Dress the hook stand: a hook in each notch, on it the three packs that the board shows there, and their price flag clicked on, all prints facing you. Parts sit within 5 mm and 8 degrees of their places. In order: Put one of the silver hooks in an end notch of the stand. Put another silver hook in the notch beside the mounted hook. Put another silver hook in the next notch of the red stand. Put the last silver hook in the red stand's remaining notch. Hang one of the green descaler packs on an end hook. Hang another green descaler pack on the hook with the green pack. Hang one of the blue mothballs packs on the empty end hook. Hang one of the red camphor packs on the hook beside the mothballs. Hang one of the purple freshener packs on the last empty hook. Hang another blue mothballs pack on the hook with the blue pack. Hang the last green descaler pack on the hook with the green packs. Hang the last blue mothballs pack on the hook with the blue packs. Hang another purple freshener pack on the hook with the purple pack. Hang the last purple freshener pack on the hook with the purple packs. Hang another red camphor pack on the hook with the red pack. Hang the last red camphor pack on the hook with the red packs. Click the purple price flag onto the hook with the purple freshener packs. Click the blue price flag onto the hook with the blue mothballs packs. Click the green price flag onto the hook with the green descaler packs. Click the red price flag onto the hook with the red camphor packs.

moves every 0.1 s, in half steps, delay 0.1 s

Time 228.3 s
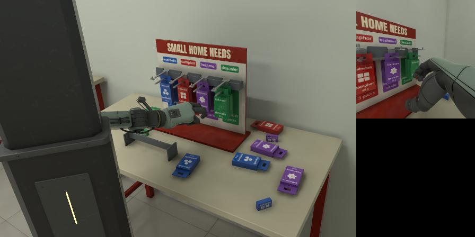C528 R499656541535568565591459494069t519512649i531600650m508600650r487549579e385598463

R500500500497500500500
R500500500
hold
hold
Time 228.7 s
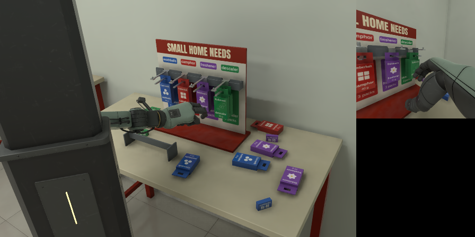C528 R499656541536568564591458494069t519512649i531600650m508600650r487549579e385598463

R500500500500500500500
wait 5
R500500497494496499500
R500502493488492497500
R498502491482488496500
R498504491478486494500
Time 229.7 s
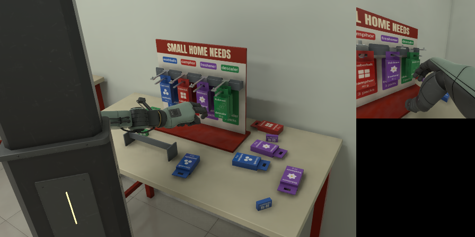C528 R499657540534571562590457499069t519512649i531600650m508600650r487549579e385598463

R498504491477484492500
R498504491477482492500
R497504490475482494500
R497504490475482494500
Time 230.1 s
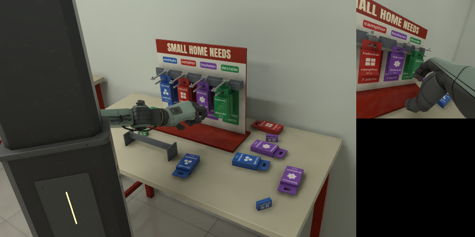C528 R499658538531579552587454518069t519512649i531600650m508600650r487549579e384598465

R497504490477480492500
R497504490478480494500
R499504488478480494500
R500506490478480494500
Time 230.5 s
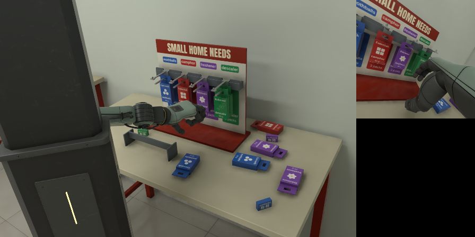C528 R498659535528586541580455539069t519512649i531600650m508600650r487549579e383598467

R500506490480480493500
R497506490480480493500
R497504490478478494500
R499504488478478494500
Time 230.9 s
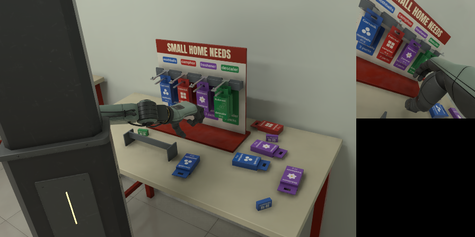C528 R498661532528591531570459558069t519512649i531600650m508600650r487549579e385598469

R499506488481478494500
R496506491481478494500
R497504492481478494500
R498504491481476494500
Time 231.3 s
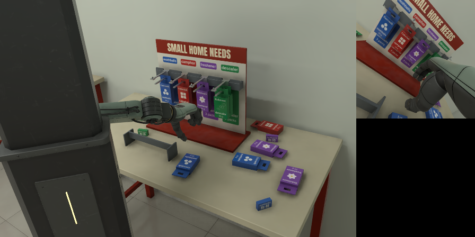C528 R497662529528594521556466575069t519512649i531600650m508600650r487549579e387599470

R497506490481476494500
R496506491482476496500
R497504492482476496500
R497504490484476495500
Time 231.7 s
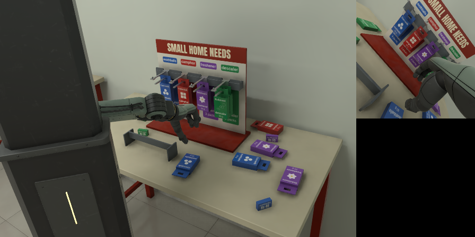C528 R496664527529595512540476589069t519512649i531600650m508600650r487549579e390600472

R499506488485474496500
R499506488483474498500
R497506490483474498500
R497506490485474496500
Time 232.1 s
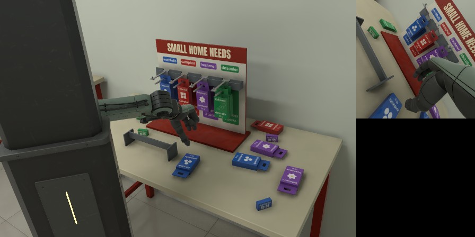C528 R496665524530595506521487597069t519512649i531600650m508600650r487549579e394600473

R496506488486474498500
R497504490486474498500
R499506488484474499500
R499508488486472501500
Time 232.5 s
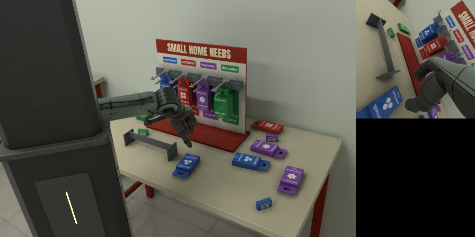C528 R495666521532595501497500600069t519512649i531600650m508600650r487549579e399601474

R500506490487472500500
R498506491488472501500
R498504491488472501500
R497506490488472501500
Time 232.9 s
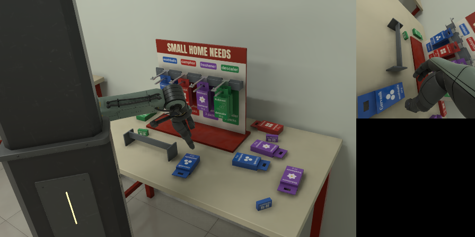C528 R495667519533595499478508597069t519512649i531600650m508600650r487549579e404601475

R497506490490472503500
R497506490489472506500
R497506490490472507500
R497506490492472506500
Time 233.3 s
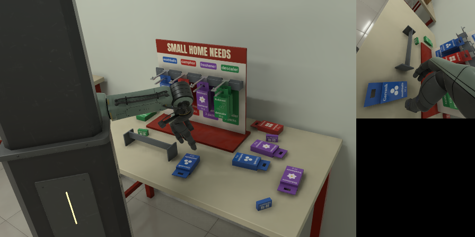C528 R494669517531595498457516589069t519512649i531600650m508600650r487549579e410601476

R499506488492472506500
R499506488492472509500
R500506490493472510500
R500506490494472512500
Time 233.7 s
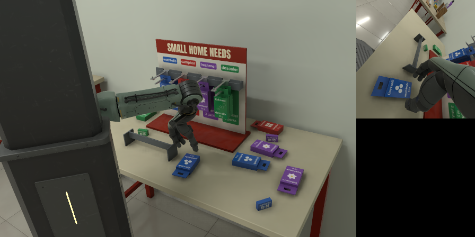C528 R494670514527596499438518576069t519512649i531600650m508600650r487549579e417600478

R500508490494474515500
R501508492495474516500
R503506490496474518500
R503506490496478518500
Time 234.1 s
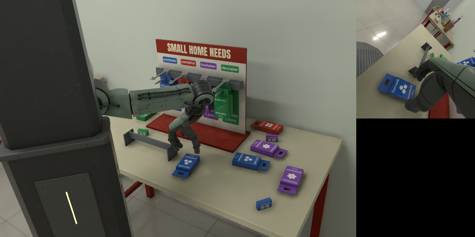C528 R493672512515599500420512558069t519512649i531600650m508600650r487549579e431598481

R501510492497480520500
R502514493499482518500
R502520496498490511500
R500524497499496506500
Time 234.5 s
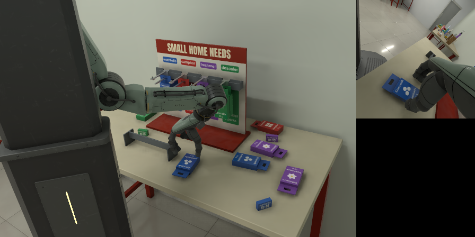C528 R493675510502600500411502546069t519512649i531600650m508600650r487549579e440595483

R499516498
hold
hold
hold
